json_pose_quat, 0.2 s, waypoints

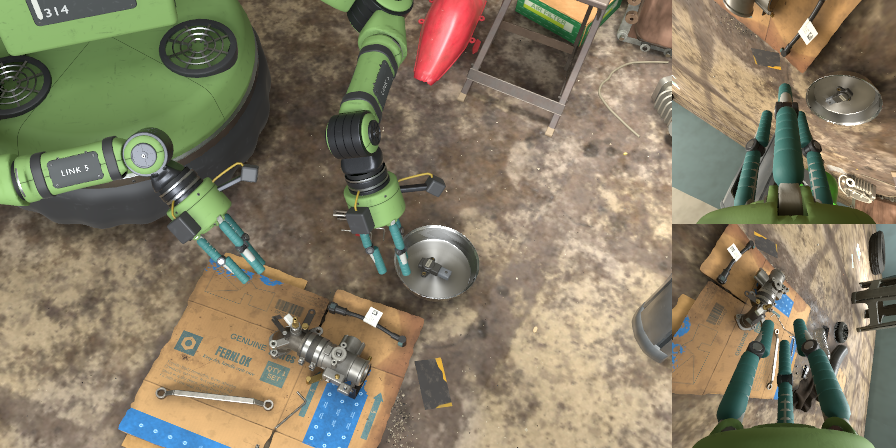R 531 152 206, 67 47 -58, 48 32 82, 27. L 563 373 167, 49 18 -85, -81 -27 -52, 36. Camera 1145 95 1264, -52 16 -84, 28 96 1
{"right": {"position": [0.531, 0.152, 0.206], "rotation": [0.210, 0.416, 0.785, 0.408], "gripper": 0.027}, "left": {"position": [0.563, 0.373, 0.167], "rotation": [0.225, -0.781, 0.562, -0.155], "gripper": 0.036}}

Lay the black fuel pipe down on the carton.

{"left": {"position": [0.563, 0.373, 0.170]}}
